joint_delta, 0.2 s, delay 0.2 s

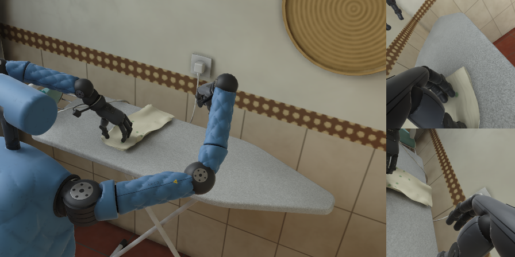R joints 115 56 -60 72 100 -83 -35, 656 -381 1071, 26 0 -96, 62 77 17, 49, tips 17 14 124, 27 80 125, 6 80 125, -16 80 121. L joints 128 17 -105 95 104 -41 -2, 562 -67 899, 14 0 -99, -24 97 -4, 47, tips 20 -14 124, 26 -77 124, 6 -78 124, -15 -77 121. Torso joints 175. Camera -645 -861 1930, 77 31 -56, 42 -91 7

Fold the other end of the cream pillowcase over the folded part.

R500500500501500500501501t500500500i500500500m500500500r500500500 L508504521490518476486499t497499500i500500500m500500500r500500500
